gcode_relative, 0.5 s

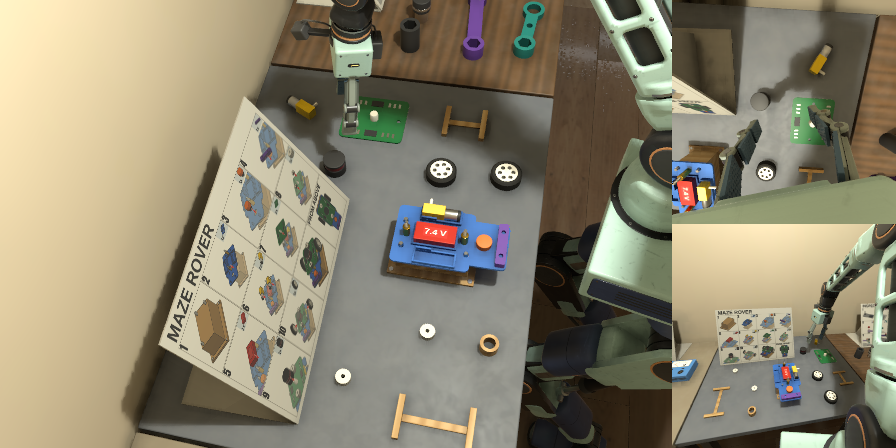R 573 -9 118, 10 5 -99, 51 -86 1, 83. Base. Camera 148 757 1140, 28 -44 -85, -90 -42 -8

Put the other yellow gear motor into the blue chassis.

G91 G1 X34.8 Y-18.3 Z-7.3 A0.0 B0.6 C18.7 S79.8
